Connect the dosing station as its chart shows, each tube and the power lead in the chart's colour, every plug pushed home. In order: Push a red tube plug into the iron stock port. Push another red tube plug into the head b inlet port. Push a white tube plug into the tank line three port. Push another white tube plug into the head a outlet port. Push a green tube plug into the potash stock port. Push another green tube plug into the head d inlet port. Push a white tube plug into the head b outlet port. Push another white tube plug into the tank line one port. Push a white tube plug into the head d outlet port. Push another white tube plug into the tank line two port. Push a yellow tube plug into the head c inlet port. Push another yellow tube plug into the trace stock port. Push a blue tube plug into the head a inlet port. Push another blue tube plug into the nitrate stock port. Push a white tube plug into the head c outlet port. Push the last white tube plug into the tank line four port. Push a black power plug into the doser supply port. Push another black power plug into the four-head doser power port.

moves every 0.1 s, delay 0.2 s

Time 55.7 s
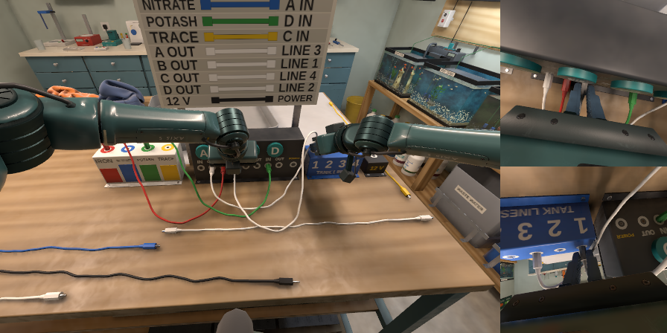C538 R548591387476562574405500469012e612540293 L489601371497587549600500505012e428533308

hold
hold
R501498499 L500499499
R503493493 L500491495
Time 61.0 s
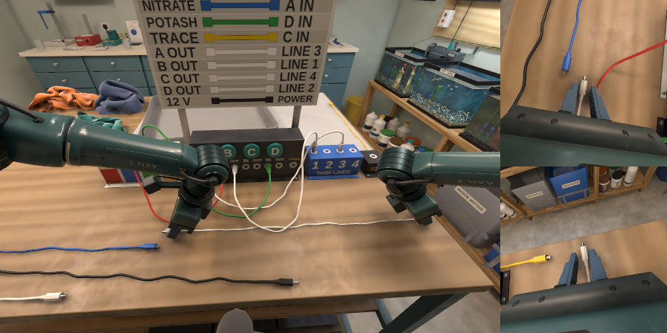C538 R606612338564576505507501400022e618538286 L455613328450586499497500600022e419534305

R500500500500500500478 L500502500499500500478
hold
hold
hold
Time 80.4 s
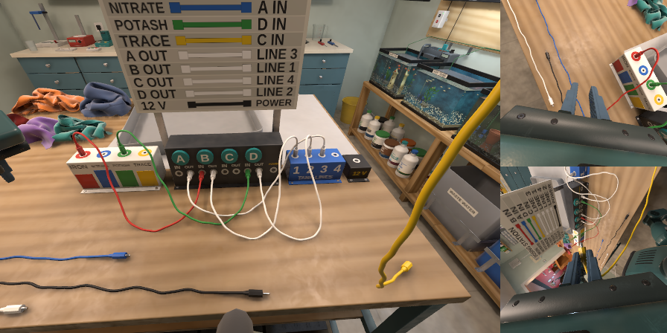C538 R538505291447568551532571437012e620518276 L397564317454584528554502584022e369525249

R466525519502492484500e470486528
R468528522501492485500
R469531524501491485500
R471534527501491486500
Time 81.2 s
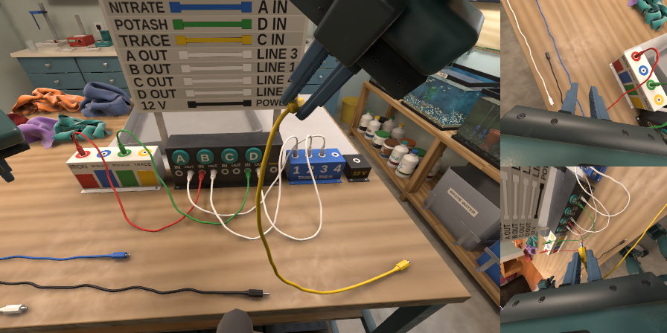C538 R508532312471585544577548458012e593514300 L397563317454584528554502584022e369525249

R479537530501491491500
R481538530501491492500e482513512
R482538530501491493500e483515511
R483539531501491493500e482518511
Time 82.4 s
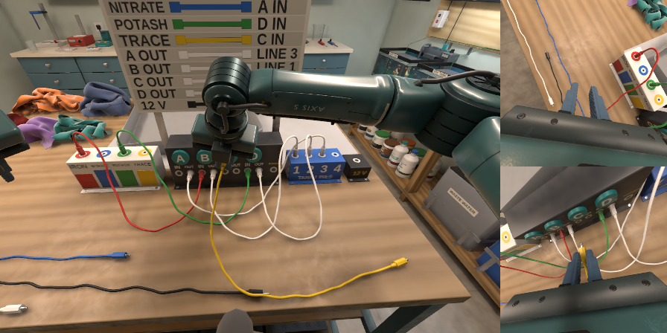C538 R484583350489592538599514494012e562536315 L397563317454584528554502584022e369525249

R500532517502496494500
R502524512502497495500
R501516508501497497500
R501508504500499498500
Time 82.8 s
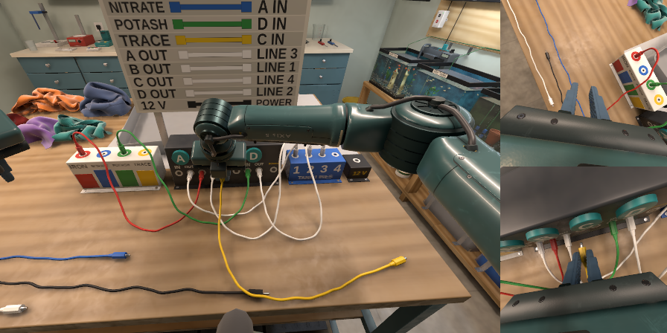C538 R482599359496591540600503504012e556542316 L397563317454584528554502584022e369525249

hold
hold
hold
hold
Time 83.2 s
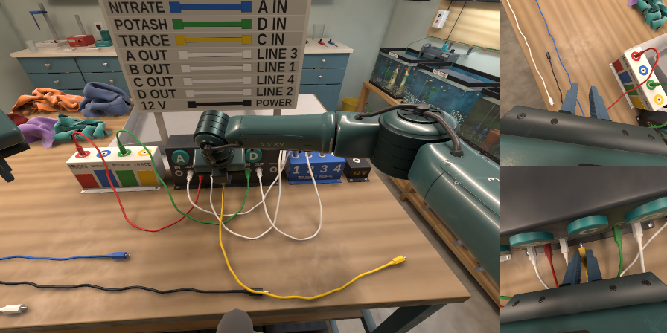C538 R483602360498591540600500505012e555543316 L397563317454584528554502584022e369525249

hold
R500500504
R501500507
R500500507
R499500506
R499500505
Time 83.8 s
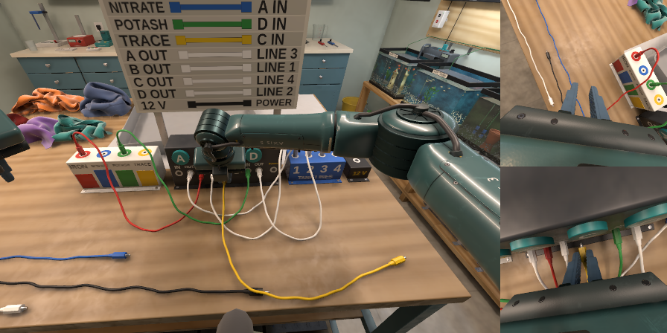C538 R483602363498591540600500505012e554543316 L397563317454584528554502584022e369525249

R500500506
R500500507
R500500509
R500500511
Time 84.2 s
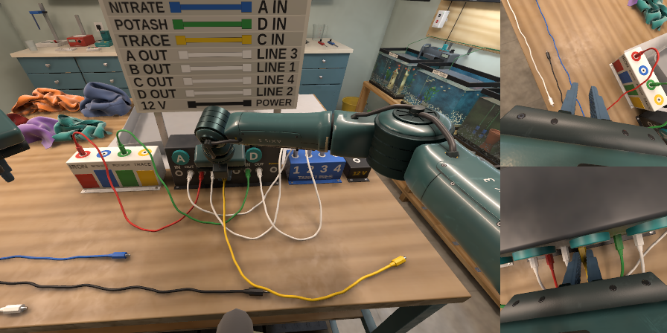C538 R483602365498592540600500505012e553543316 L397563317454584528554502584022e369525249

R500500512
hold
hold
hold
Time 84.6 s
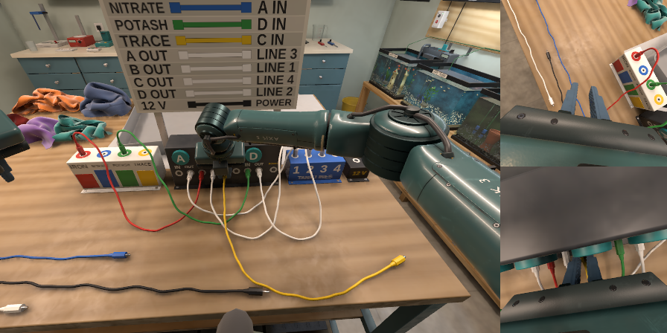C538 R482602367498592539600500505012e552544316 L397563317454584528554502584022e369525249

R500500505501500501500
R499499502500500500500
hold
R499500502501500500515
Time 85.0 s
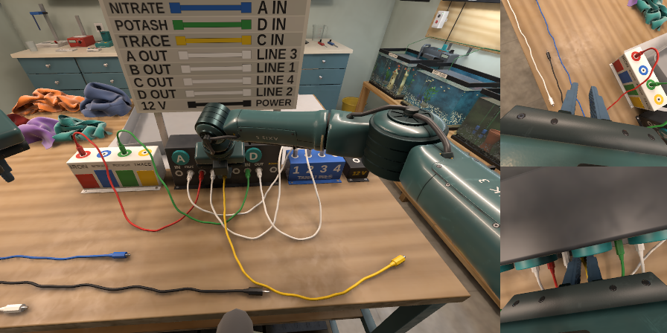C538 R483602366498592538600500505012e552543316 L397563317454584528554502584022e369525249

R499500502501500501510
R500500501
hold
R500498499
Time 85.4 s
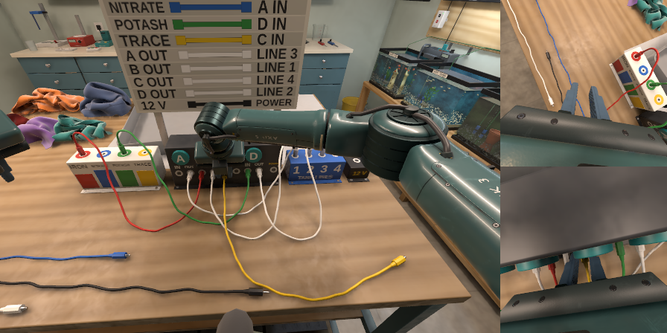C538 R482602367498592539600500505022e552543315 L397563317454584528554502584022e369525248

R500490496
R500480491
R500470485
R501463479
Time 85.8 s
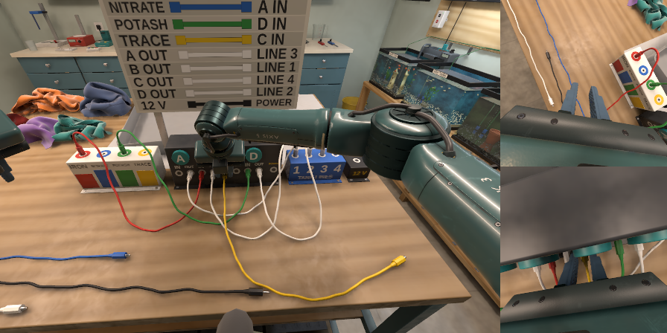C538 R483599365498592539600500505022e553541316 L397563317454584528554502584022e369525248

R502459474
R504460470500501499500
R516466468501505499500
R530476468502510499500
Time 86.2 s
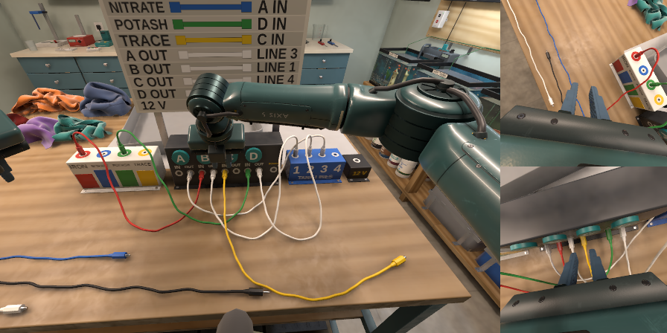C538 R483582355498592539600500505022e558531315 L397563317454584528554502584022e369525249

R542491472503514498500
R549502477503517497500
R551508480503518497500
R552509480504518497500
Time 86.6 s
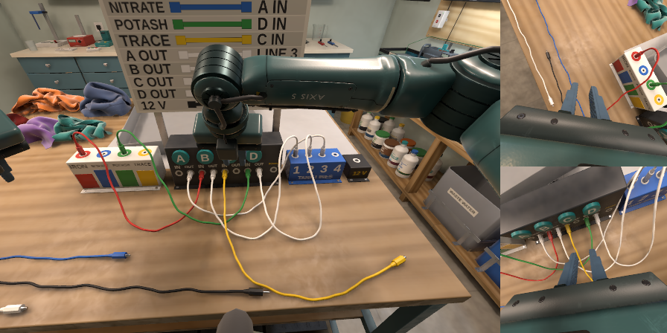C538 R497574342506590543599498489022e571526313 L397563317454584528554502584022e369525249

R553509480504518497500
R554510480504519497500e532491487
R552510480504518497500e530481483
R552510479504518497500e528485482
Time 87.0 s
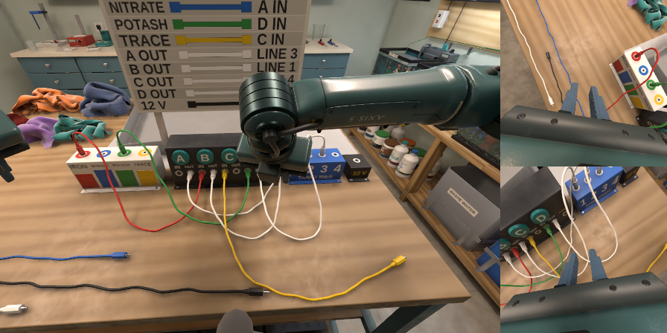C538 R523579332524586545591496459022e585524308 L397564317454584528554502584022e369525248

R552510478503519497500e527489482
R552511478503519497500e527492481
R551512478504518498500e529499480
R550514479504517498500
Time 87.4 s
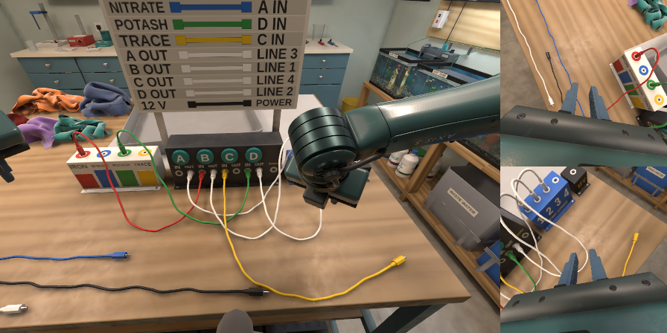C538 R543582324537583542578496438022e598519299 L397564317454584528554502584022e369525248

R549518479504517497500
R544522480503516497500
R534524485502513498500
R526525489502510498500
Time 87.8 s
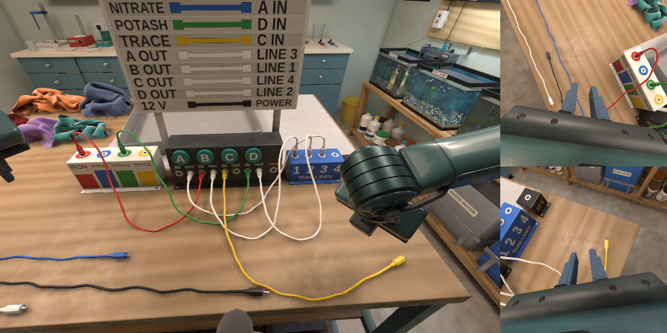C538 R565590315550579536560499420022e611525291 L397564317454584528554502584022e369525249

R518520492502507499500
R512513494501504499500
R506507497
hold
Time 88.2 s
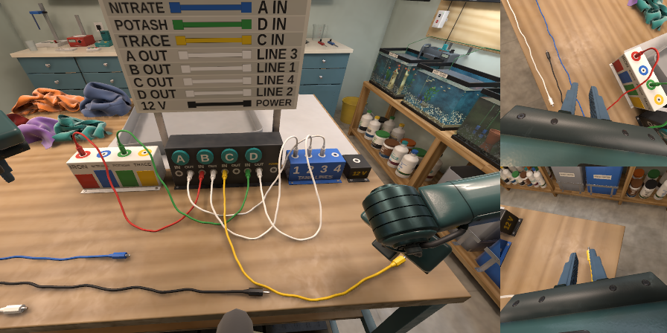C538 R576599310556577531548500412022e616531287 L397564317454584528554502584022e369525248

hold
hold
hold
R499511500500502500500
R499521500500504500500
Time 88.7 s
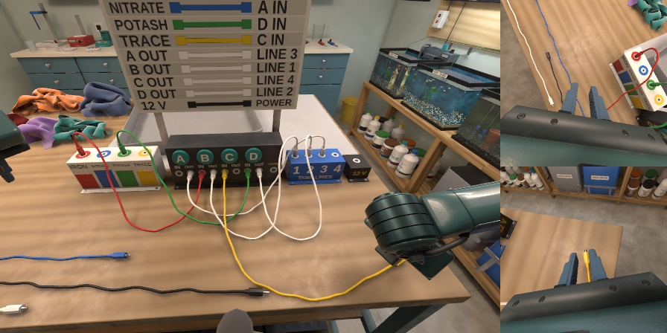C538 R577600310557576531548500412022e616531287 L397564317454584528554502584022e369525249

R500523501
R500520500500501501500
R500516500e495504505
R499512500e495503505
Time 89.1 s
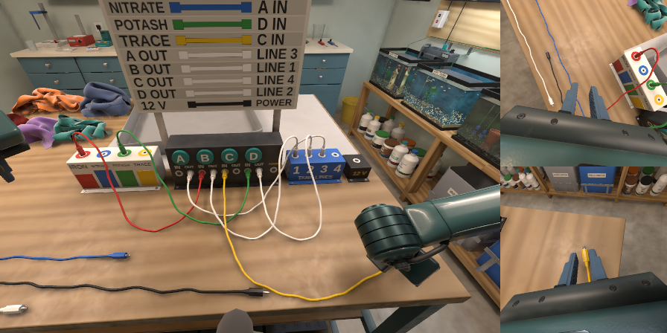C538 R577610310558577528544500410022e614536291 L397564317454584528554502584022e369525249

R499507500
R500502500
hold
hold
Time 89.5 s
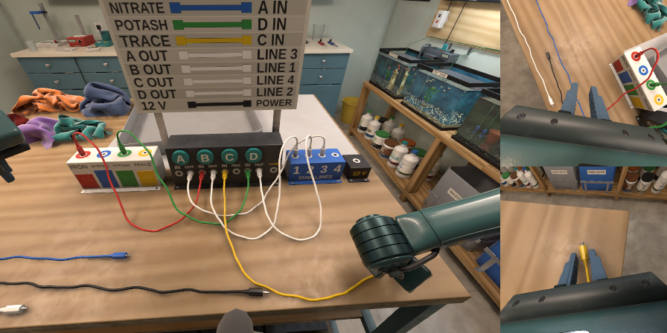C538 R576613310558577528544500410022e613537292 L397564317454584528554502584022e369525249

R500500500500500500478
hold
hold
hold
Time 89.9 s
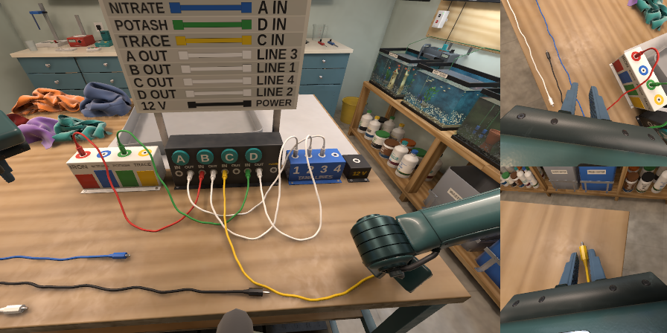C538 R576613310558577528544500410012e613537292 L397564317454584528554502584022e369525249

hold
hold
R498490503501502502500
R496479507502504504500
R495469510503506507500
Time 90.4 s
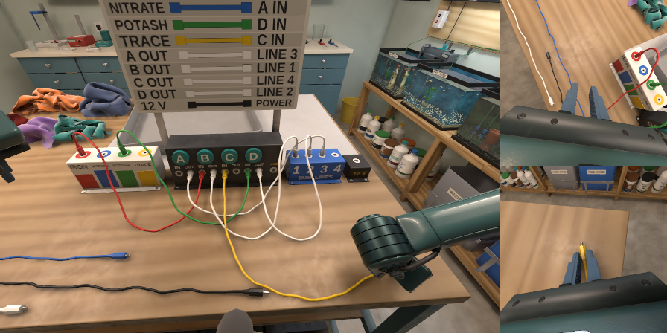C538 R576611311557577528543501410011e613536291 L397564317454584528554502584022e369525248

R493463513504508509500
R491464515505509511500
R489470517506510513500
R489475518506511513500
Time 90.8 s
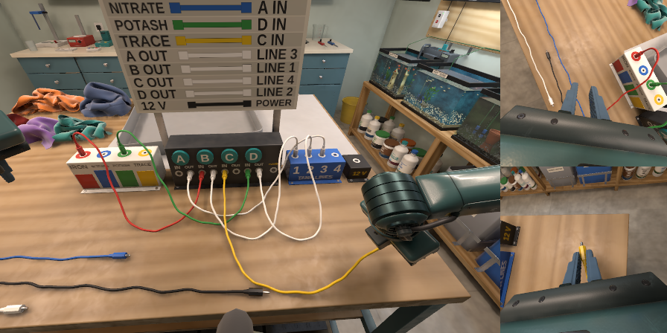C538 R572594317547584527529514405011e617530286 L397564317454584528554502584022e369525249

R489478519506511513500
R489481519506511514500
R489483519506511514500
R489484519506511514500e500494497
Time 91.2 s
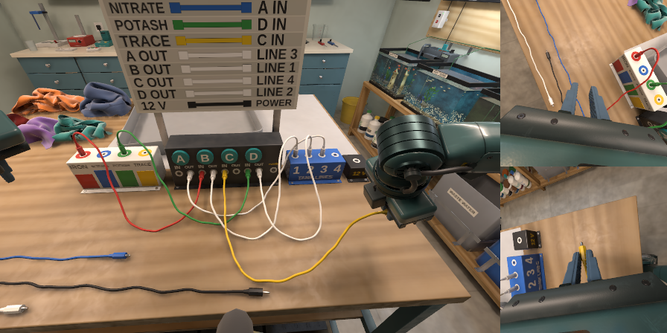C538 R568586324536589528511525404011e619528283 L397564317454584528554502584022e369525249

R489485518506511513500
R488485518506511513500
R488485519506511514500
R489485519506511514500
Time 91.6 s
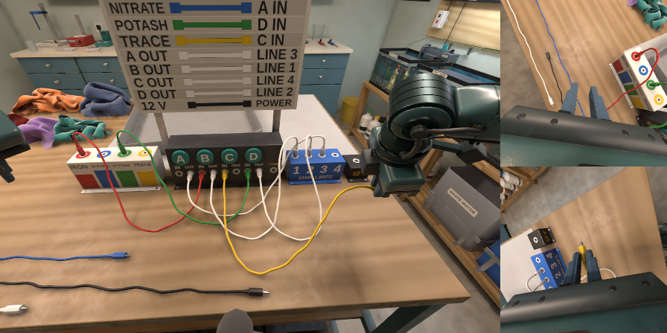C538 R562578334520593531485535407011e619526282 L397564317454584528554502584022e369525249

R489485518505510513500
R491488515505508510500
R494492510504506507500
R497495506502503504500
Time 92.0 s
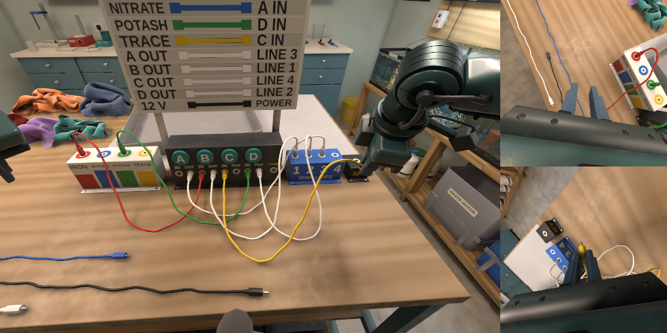C538 R558573340509593536467537413011e619526282 L397564317454584528554502584022e369525249

hold
hold
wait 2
B500501500
B500503500
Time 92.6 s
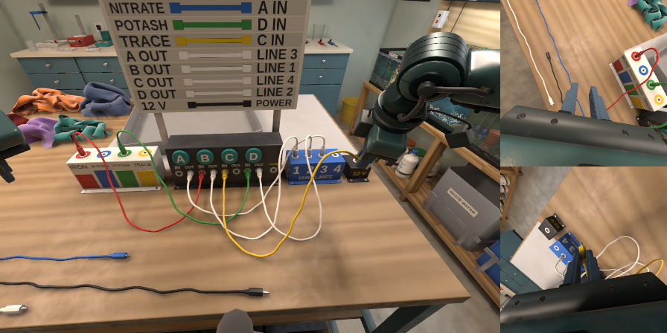C538 R558571342507593537464537414011e619526282 L397564317454584528554502584022e369525249

B500506500
B500510500
B499513500
B499515500
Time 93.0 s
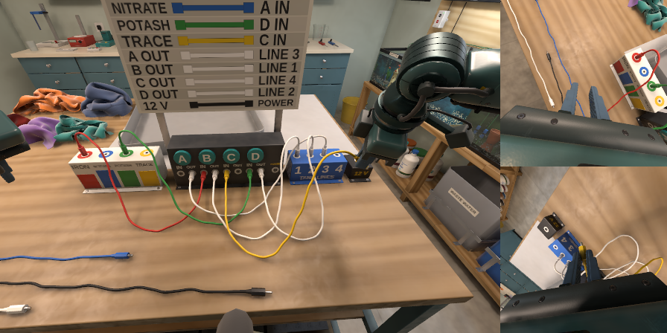C538 R558571342507593537464537414011e619526282 L397564317454584528554502584022e370525249

B499518500
B499520500
B499523500
B499525500
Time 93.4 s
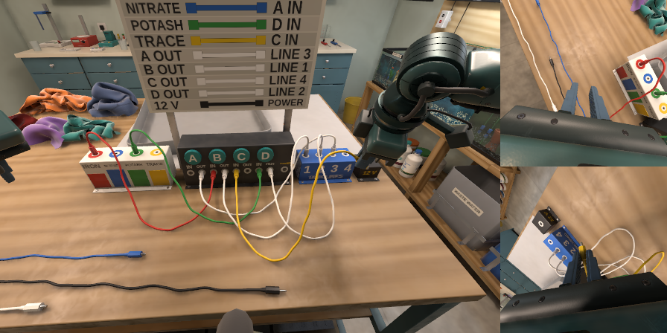C538 R558571342507593537464537414011e618526282 L397564317454584528554502584022e369525248

B499527500
B499529500
B499531500
B499533500
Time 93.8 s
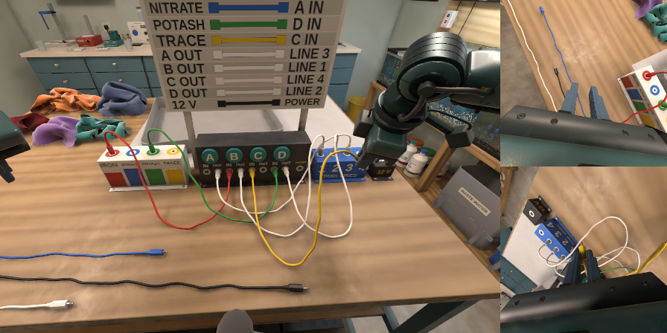C538 R558571342507593537464537414011e620526282 L397564317454584528554502584022e371525249

B499535500
B499535500
B499536500
B499537500
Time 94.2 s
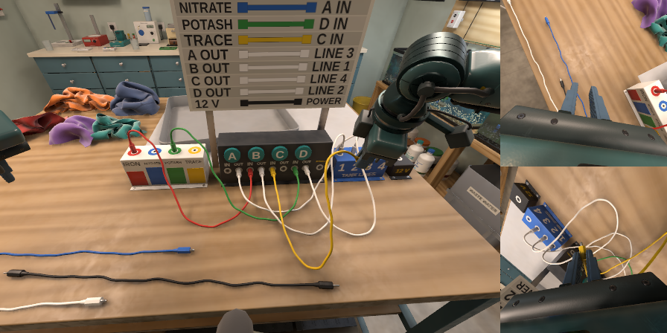C538 R558571342507593537464537414011e621526282 L397564317454584528554502584022e371525249

B498538500
B498538500
B499538499
B499538499
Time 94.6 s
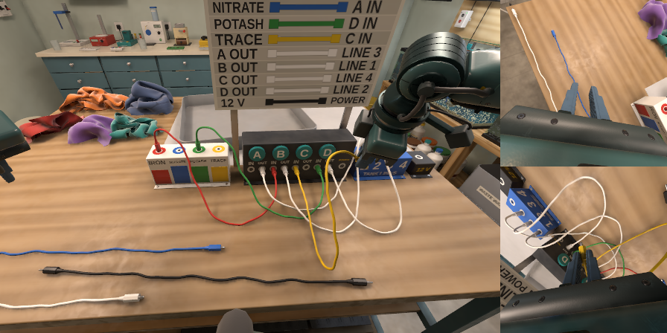C538 R558571342507593537464537414011e621526283 L397564317454584528554502584022e371525249

B498538500
B498538500
B499538500
B499537500
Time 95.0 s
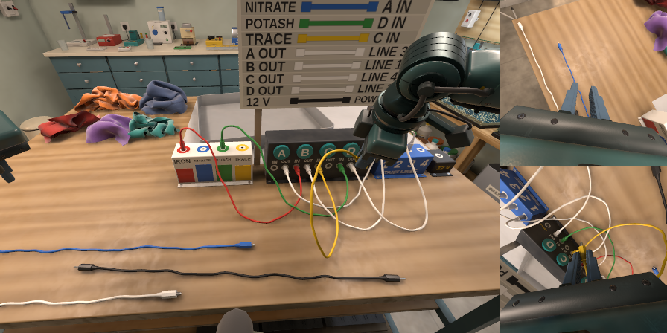C538 R558571342507593537464537414011e619526282 L397564317454584528554502584022e369525249

B499535500
B499533500
B499531500
B498530500
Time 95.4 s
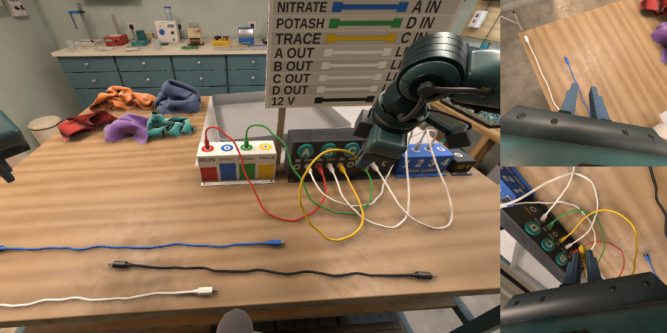C538 R558571342507593537464537414011e619526282 L397564317454584528554502584022e369525249

B498528500
B499526500
B500524500
B500522500
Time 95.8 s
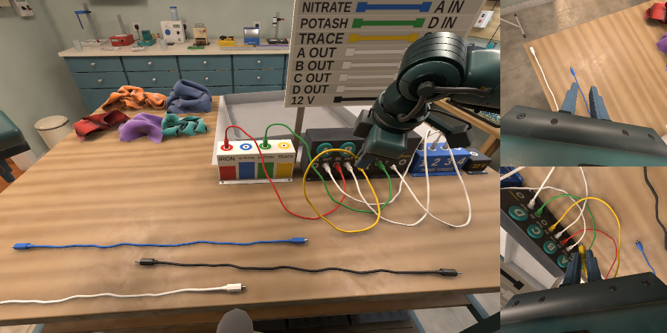C538 R558571342507593537464537415012e619526282 L397564317454584528554502584022e369525249

B499519500
B499516500
R501500500500500501500 B499513500
B500511500
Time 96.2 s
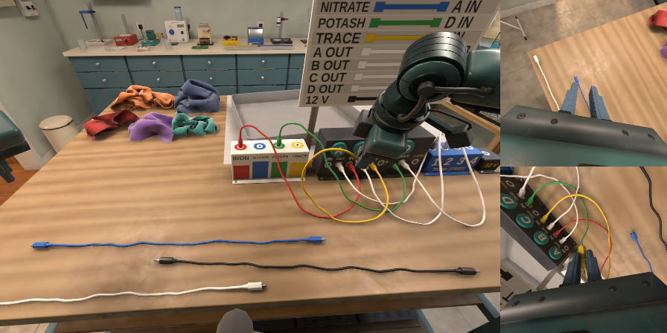C538 R558571342507593537464537414012e619526282 L397564317454584528554502584022e369525249

R500500500 B500508500
B500505500
hold
hold
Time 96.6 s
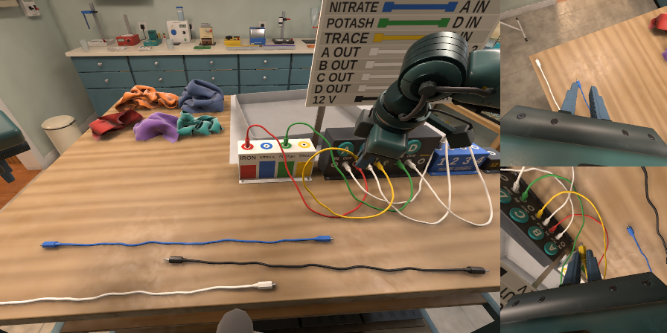C538 R558571342506593537463537414012e619526282 L397564317454584528554502584022e370525249

hold
hold
hold
R498500504501502502500
R496500509502504505500
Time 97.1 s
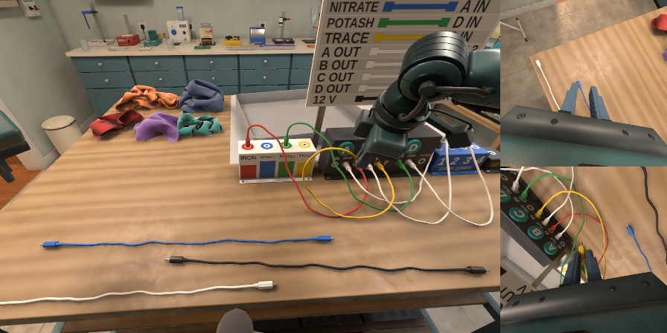C538 R558571342506593537463537414012e619526282 L397564317454584528554502584022e369525249

R494499513503506508500
R492499516504508510500
R490499519505509512500
R491499521506510512500
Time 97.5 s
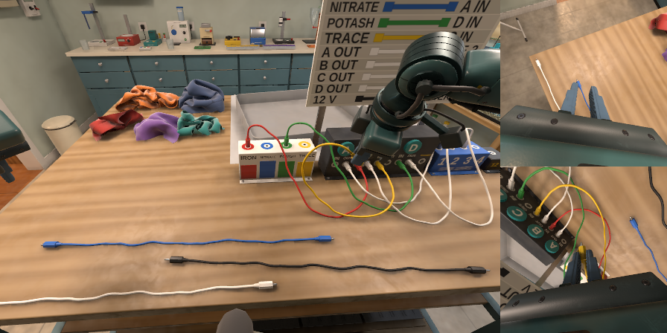C538 R555571347499591541452535420012e618527283 L397564317454584528554502584022e369525249

R491499521506510513500
R490498521506510513500
R490498521506510513500
R490499521506510512500
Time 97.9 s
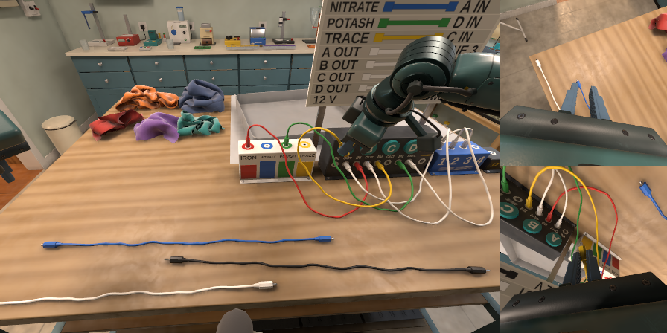C538 R551571355490587548436531430012e618529285 L397564317454584528554502584022e369525249

R491501521505510512500
R491501522505510513500e495502506
R491502523506510513500
R490502523506510512500
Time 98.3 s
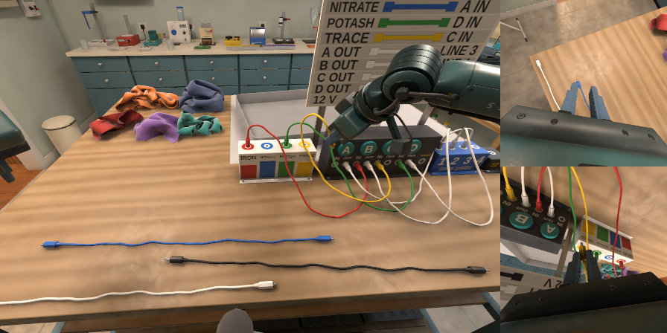C538 R547571365482580557421523444012e616531287 L397564317454584528554502584022e369525249

R490506525505510512500
R491510527505510512500
R492515526505509511500
R493516523505507509500
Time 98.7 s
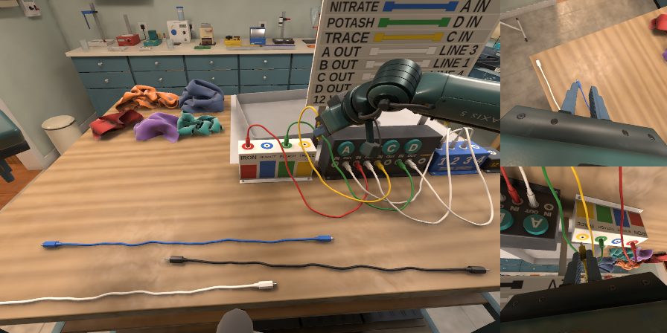C538 R543572376478572566410510458012e613535292 L397564317454584528554502584022e369525249

R495514518503505506500
R496510512502504504500
R498505506
hold
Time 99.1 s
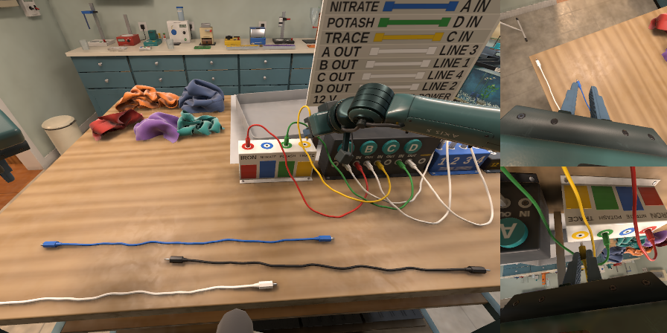C538 R540579386476564573405500469012e609540296 L397564317454584528554502584022e369525249

hold
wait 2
R500503500
R501506500
R501507500
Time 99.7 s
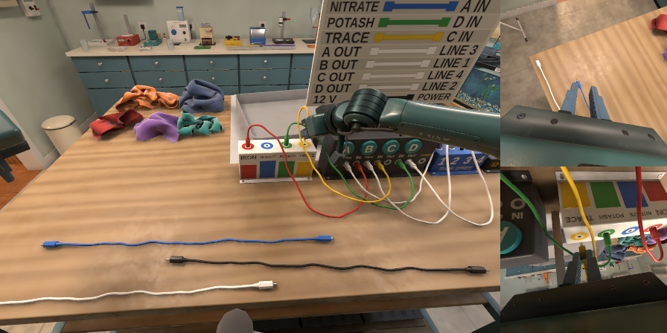C538 R540580386476564573405500469012e609540296 L397564317454584528554502584022e369525249

R500506500
R500506500
R500506500
R499509500
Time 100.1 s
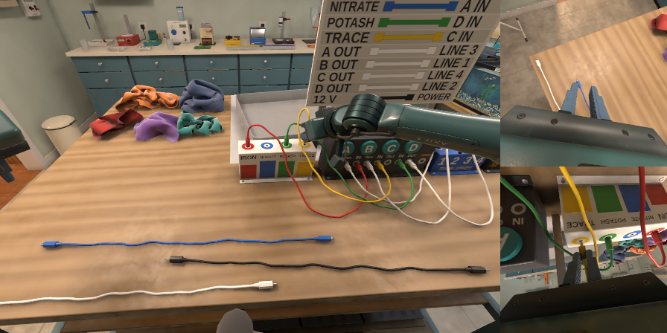C538 R540582386477564573405500469012e609542296 L397564317454584528554502584022e369525249

R499513500
R499515500e499503501
R499517500e499502501
R499514499
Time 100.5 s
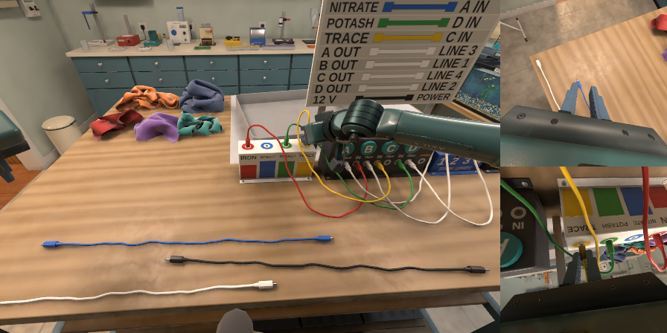C538 R540585387476563574405501469012e609543296 L397564317454584528554502584022e369525249

R499514499497500500500
hold
hold
R499508500498500500500
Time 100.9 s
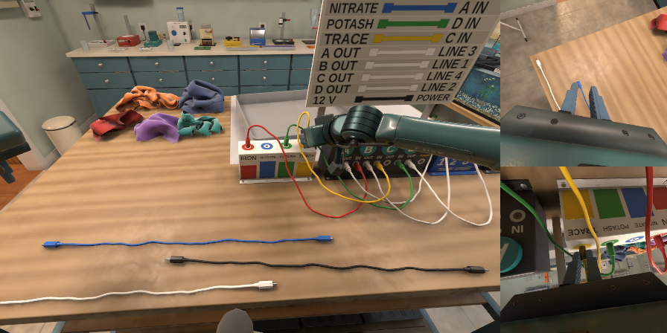C538 R540585387476562575405500469012e609543296 L397564317454584528554502584022e369525249

R498502500499500500500
R498501500500500500500
R498501500500500500514
R498501500500499500511
hold
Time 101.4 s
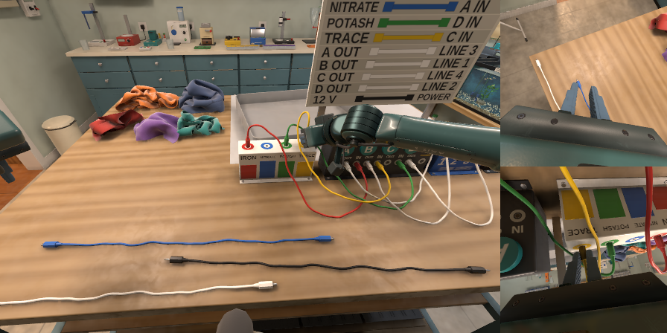C538 R540585386477562575405501470015e609543296 L397564317454584528554502584022e369525249

hold
R501499499
R503494493
R505487484
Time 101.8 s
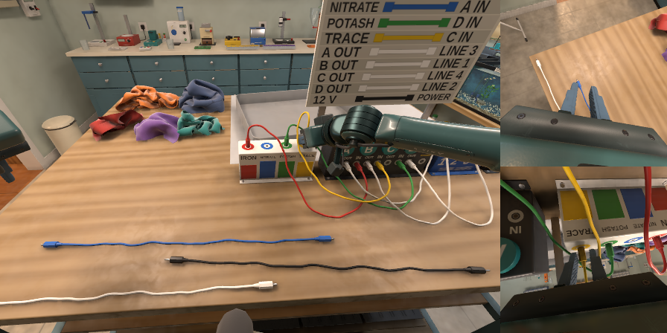C538 R540585385476562575405501469023e609543296 L397564317454584528554502584022e369525248

R507480474
R507475466
R505473461e518487478
R503474458498499499500 L499501500500499500500
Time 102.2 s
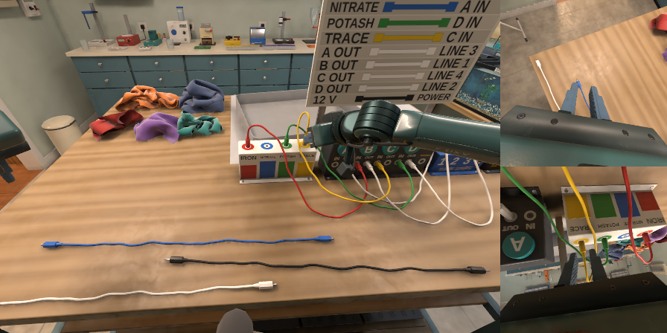C538 R543577375476561575405501469023e616541289 L397564317454584528554502584022e369525249

R501482460495496495500 L498505501500497501500
R500492464493492490500 L498510501500496501500
R498502474492490488500 L498512502501495501500
R498508482491490488500 L497513502501494501500
